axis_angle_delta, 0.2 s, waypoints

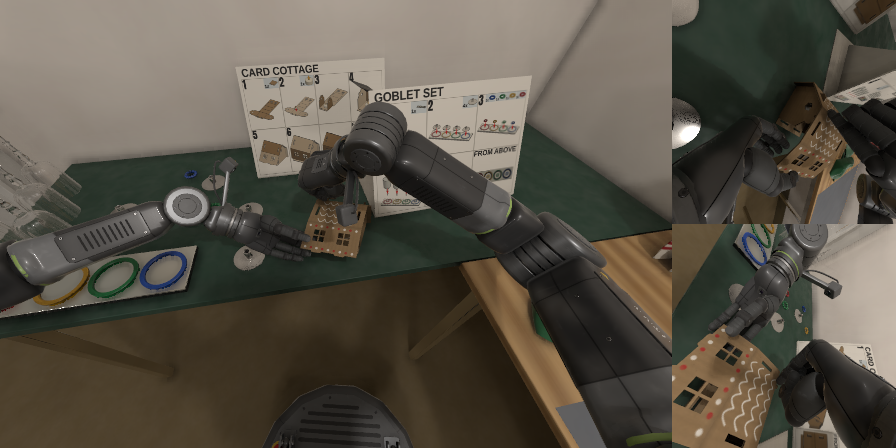R 533 51 121, 40 -13 -91, 23 97 -4, 0, tips 21 44 80, 17 52 125, 6 43 74, -10 40 66, -22 39 59. L 444 84 84, -28 -96 -4, -48 10 87, 35, tips 15 -22 125, 21 -71 125, 4 -72 125, -13 -72 122, -28 -75 109. Base. Head 3 40. Camera 161 6 473, 64 4 -76, 5 -100 -1

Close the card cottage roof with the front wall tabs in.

right position: 0.2 -0.3 -1.0; rotation: -0.71 0.65 -0.27 1.0; thumb: 0.0 0.0 0.0; index: -0.1 0.7 0.2; middle: 0.0 0.0 0.0; ring: 0.0 0.0 0.0; little: 0.0 0.0 0.0
left position: 0.0 -0.7 0.2; gripper: 3.5; thumb: 0.0 0.0 0.0; index: 0.0 0.0 0.0; middle: 0.0 0.0 0.0; ring: 0.0 0.0 0.0; little: 0.0 0.0 0.0
base: 0.0 0.0 0.0
